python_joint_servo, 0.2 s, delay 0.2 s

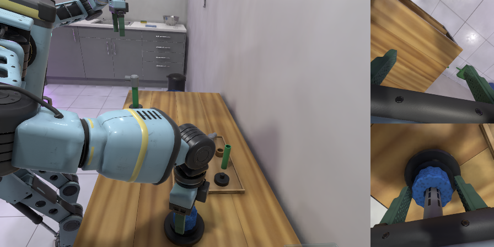R joints 90 90 -90 95 -92 70 -128, 365 -587 51, 1 0 -100, 72 69 0, 70. L joints 117 38 -65 112 -72 115 -101, 397 172 356, 0 0 -100, 0 100 0, 110. Torso joints 465. Base. Camera 174 -893 518, 42 76 -50, 89 -45 7
right.servo_j([1.563, 1.563, -1.572, 1.654, -1.604, 1.226, -2.242])
right.gripper.move(0.070)
left.servo_j([2.043, 0.664, -1.129, 1.948, -1.250, 2.008, -1.761])
left.gripper.move(0.110)
torso.move(0.465)
base.move(0.000, 0.000, 0.000)

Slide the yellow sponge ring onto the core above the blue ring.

right.servo_j([1.572, 1.572, -1.559, 1.664, -1.602, 1.248, -2.233])
right.gripper.move(0.074)
